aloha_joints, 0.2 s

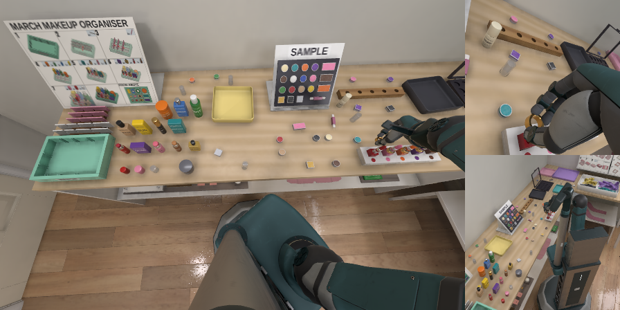R joints -11 -1 125 18 1, 510 103 124, 0 1 -100, 98 18 0, 15, tips 16 32 124, 22 63 125, 4 61 125. Torso joints 480. Base. Head 52 69. Camera -25 217 606, 23 28 -93, 78 -62 0
[-0.191, -0.010, 2.188, 0.314, 0.012, 0.15, 0.016, 0.032, 0.124, 0.022, 0.063, 0.125, 0.004, 0.061, 0.125, 0.480, 0.000, 0.000, 0.000, 0.900, 1.200]

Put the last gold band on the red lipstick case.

[-0.135, 0.028, 2.153, 0.310, 0.002, 0.01, 0.017, 0.047, 0.119, 0.021, 0.053, 0.122, 0.005, 0.055, 0.123, 0.480, 0.000, 0.000, 0.000, 0.900, 1.200]
